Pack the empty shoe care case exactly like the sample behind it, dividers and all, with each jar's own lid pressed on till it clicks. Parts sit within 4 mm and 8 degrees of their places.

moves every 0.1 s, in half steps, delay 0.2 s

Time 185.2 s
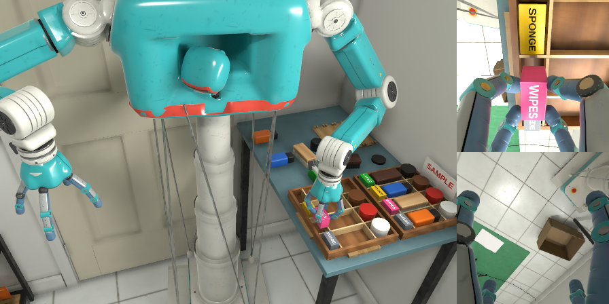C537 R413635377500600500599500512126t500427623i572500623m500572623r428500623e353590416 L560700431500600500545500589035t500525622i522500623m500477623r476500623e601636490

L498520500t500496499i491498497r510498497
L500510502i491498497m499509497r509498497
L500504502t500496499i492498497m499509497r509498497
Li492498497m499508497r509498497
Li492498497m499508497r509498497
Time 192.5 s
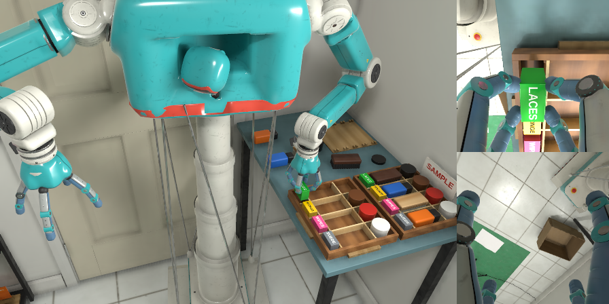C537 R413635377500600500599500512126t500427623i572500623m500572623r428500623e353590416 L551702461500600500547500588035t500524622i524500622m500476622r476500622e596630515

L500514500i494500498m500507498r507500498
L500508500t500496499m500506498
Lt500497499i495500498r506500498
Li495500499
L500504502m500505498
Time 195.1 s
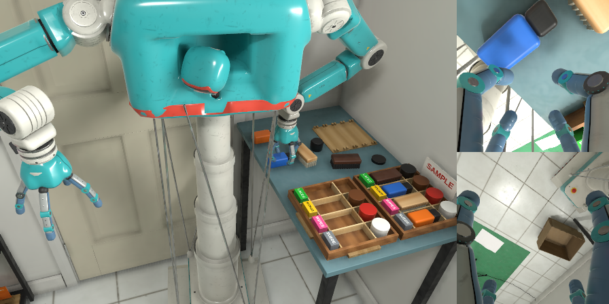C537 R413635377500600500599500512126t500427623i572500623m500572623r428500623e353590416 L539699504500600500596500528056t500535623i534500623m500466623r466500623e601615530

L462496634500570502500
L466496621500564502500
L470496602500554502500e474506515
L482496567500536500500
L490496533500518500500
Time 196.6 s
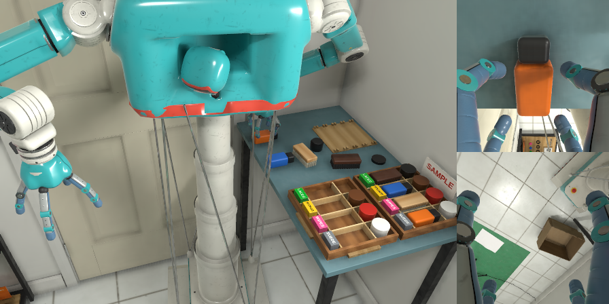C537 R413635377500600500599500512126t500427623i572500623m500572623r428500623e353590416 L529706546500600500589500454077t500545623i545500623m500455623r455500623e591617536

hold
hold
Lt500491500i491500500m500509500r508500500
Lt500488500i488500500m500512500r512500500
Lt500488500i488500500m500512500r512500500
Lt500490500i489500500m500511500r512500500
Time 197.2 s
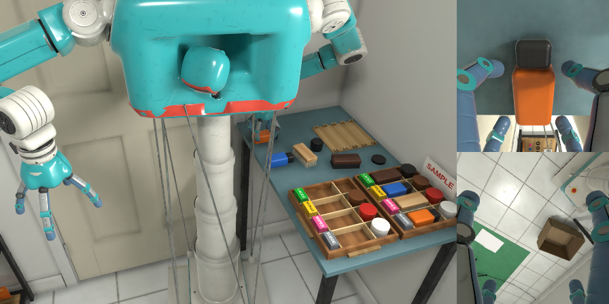C537 R413635377500600500599500512126t500427623i572500623m500572623r428500623e353590416 L529709546500600500589500454072t500542623i543500623m500457623r457500623e590618535

Lt500496499i494500499m500506499r506500499
Lt500490496i484500495m500516495r515500495
Lt500483494i475500491m500525491r524500491
Lr524500491
Lm500523492
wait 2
L500488500
L500474500
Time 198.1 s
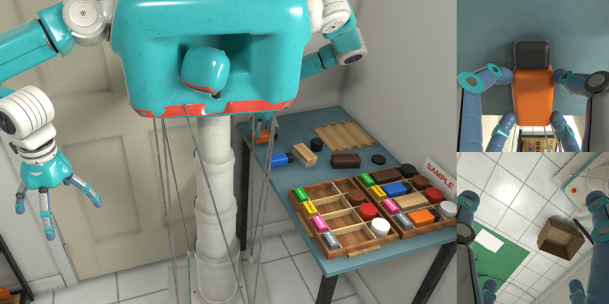C537 R413635377500600500599500512126t500427623i572500623m500572623r428500623e353590416 L529709546500600500589500454056t500535623i536500623m500465623r465500623e590618535

L502450498
L505430491
L513430470
L524442445
L536466413e548494464
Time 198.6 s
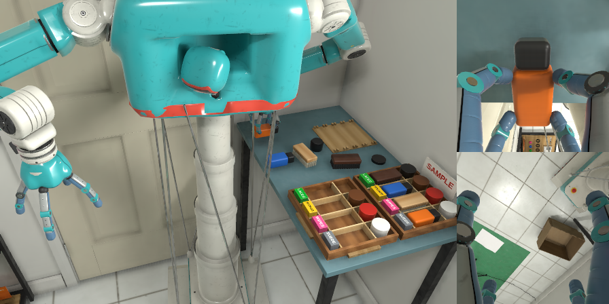C537 R413635377500600500599500512126t500427623i572500623m500572623r428500623e353590416 L529698544500600501589501454056t500535623i536500623m500465623r465500623e596611537

L547488390e552506447
L552498379e553512437
L552498379e550510431
L552498377e548508428
L552498377e545506424
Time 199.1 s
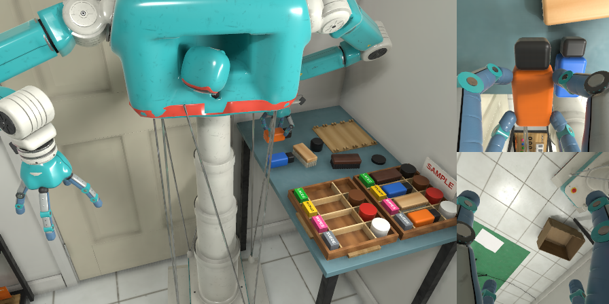C537 R413635377500600500599500512126t500427623i572500623m500572623r428500623e353590416 L540692518499600501589501454056t500535623i535500623m500465623r465500623e609612523

L552498377498500498500e542504418
L552498377e540498417
L552498377
L552498379
L552498379
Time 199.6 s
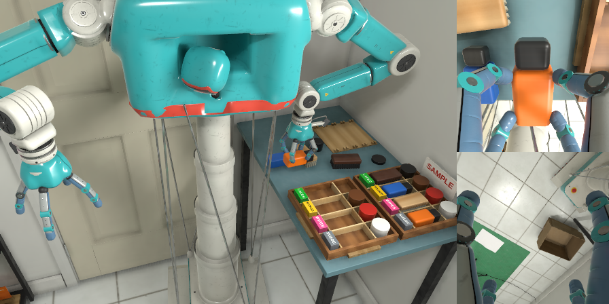C537 R413635377500600500599500512126t500427623i572500623m500572623r428500623e353590416 L553692488500600500589500454056t500535623i535500623m500465623r465500623e618613505

L552498379
L552498379
L552498379
L550498379500502500500
L550498381
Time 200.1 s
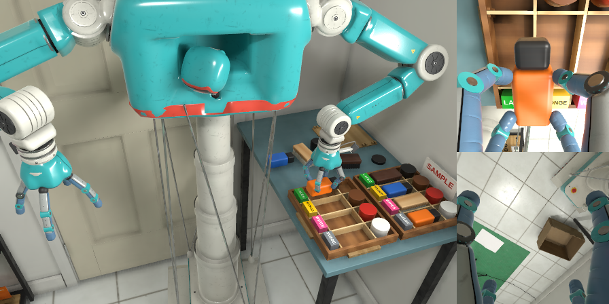C537 R413635377500600500599500512126t500427623i572500623m500572623r428500623e353590416 L568692451500600500589500454056t500535623i535500623m500465623r465500623e626607480

L546500394
L538502413
L524504445
L511502474
L505500491
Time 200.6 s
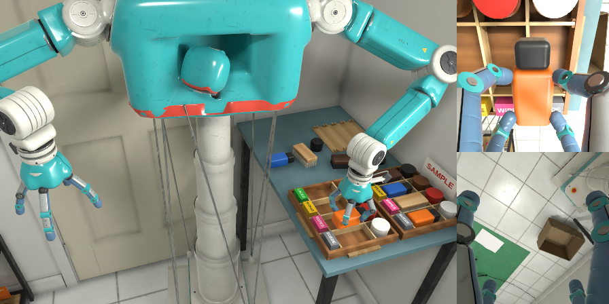C537 R413635377500600500599500512126t500427623i572500623m500572623r428500623e353590416 L578693424500600500588500453056t500535623i535500623m500465623r465500623e626605467

Li477501492m501523492r522501493
hold
hold
hold
hold
L498496504
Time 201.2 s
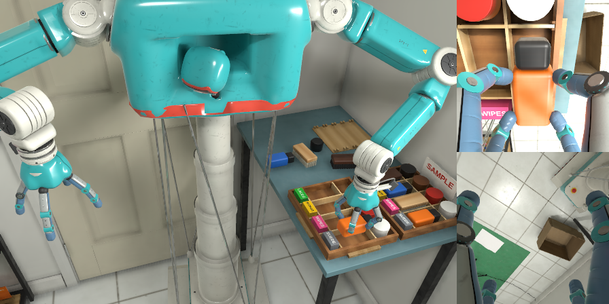C537 R413635377500600500599500512126t500427623i572500623m500572623r428500623e353590416 L580693421500600500588500453056t500535623i535500622m500465622r465500623e626605465

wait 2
L500496502
hold
L500500502
L500514502
L502528502
L502538502
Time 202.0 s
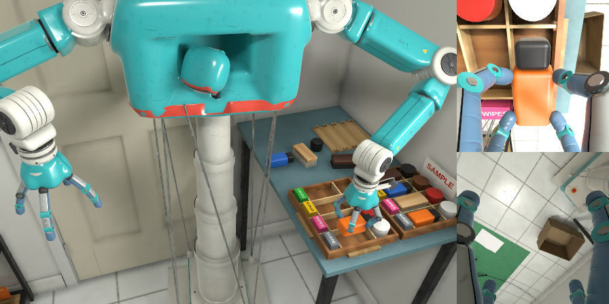C537 R413635377500600500599500512126t500427623i572500623m500572623r428500623e353590416 L580694421500600500588500453056t500535623i535500622m500465622r465500623e626606466

L502542502
L500536502
L500524502
L500512500
L500506500
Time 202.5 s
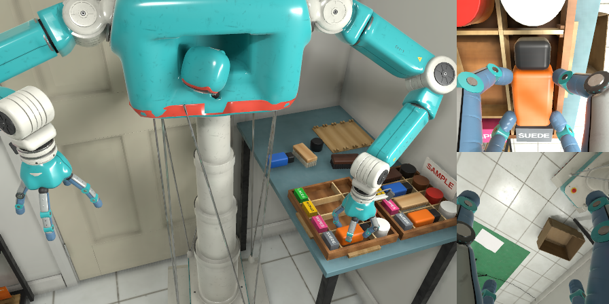C537 R413635377500600500599500512126t500427623i572500623m500572623r428500623e353590416 L580704421500600500588500453056t500535623i535500622m500465622r465500623e623611465

Li477501492m501523492r522501493
Li477501492m501522492r522501493
Li477501492m501522492r522501493
Li477501492m501522492r522501493
L500498502t500488496i483501495m501517495r517501495
Lt500496499i494500499m500506499r506500499
L500496502t500501500i501500500m500499500r499500500
Lt500502500i502500500m500498500r498500500
Lt500503500i503500500m500497500r497500500
L500496500t500503500
L500492500i502500500m500498500r498500500
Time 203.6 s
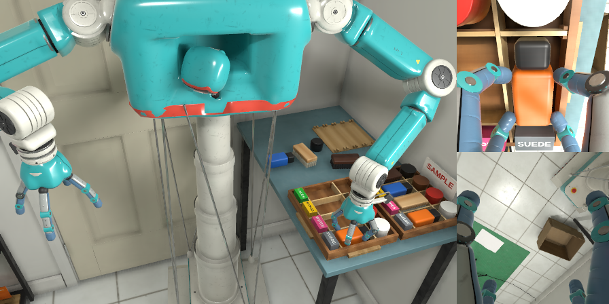C537 R413635377500600500599500512126t500427623i572500623m500572623r428500623e353590416 L580706421500600500588500453061t500537623i538500623m500463623r462500623e622612465

L500478500
L500468502
L503472508500498500500
L508480515500494500500t500501500m500499500r499500500
L521486542500484500500
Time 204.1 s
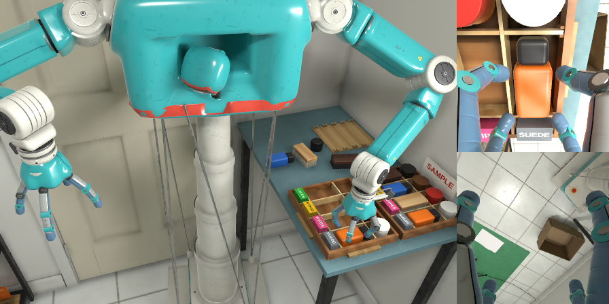C537 R413635377500600500599500512126t500427623i572500623m500572623r428500623e353590416 L581702422500600500589500454065t500539623i539500623m500461622r461500623e624609466

L535490568500474500500
L550494593500464500500i501500501m500499501
L557496606500458500500
L560496614500454500500
L560496614500454500500
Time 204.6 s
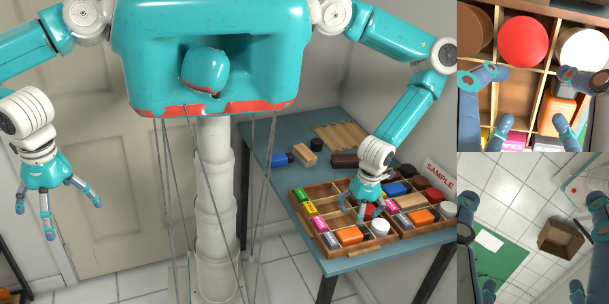C537 R413635377500600500599500512126t500427623i572500623m500572623r428500623e353590416 L591700441500600500598500479067t500540623i540500623m500460623r460500623e629599481

L560496616500456500500
L560496616500456502500
L560496616500454502500
L560498614500454500500
L560498614502454500500
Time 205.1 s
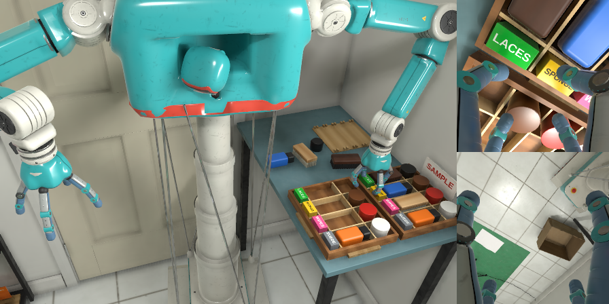C537 R413635377500600500599500512126t500427623i572500623m500572623r428500623e353590416 L608700471499600500598501522067t500540623i541500623m500459623r460500623e631582497

L560496614502454500500
L560496614500456500500
L558498612500456500500
L552498598500460500500
L544500579500468498500
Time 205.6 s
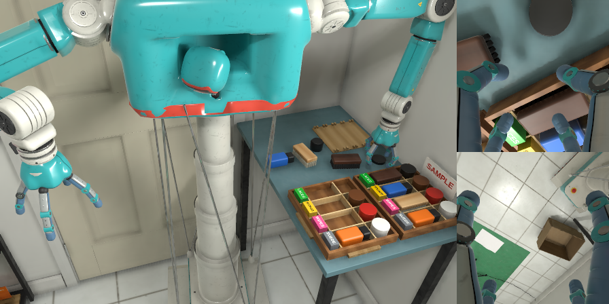C537 R413635377500600500599500512126t500427623i572500623m500572623r428500623e353590416 L625700502499600500580501560067t500540623i541500623m500460623r460500623e629574508

L526502551502480498500
L513500527502490500500
L505498509500496500500
hold
hold
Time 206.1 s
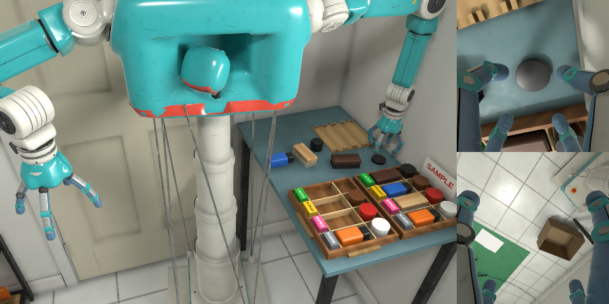C537 R413635377500600500599500512126t500427623i572500623m500572623r428500623e353590416 L631701514500600500569500573067t500540623i541500623m500460623r460500623e627575513

hold
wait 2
L500498500
L500510500i499500500m500501500
L498528500
L498544500
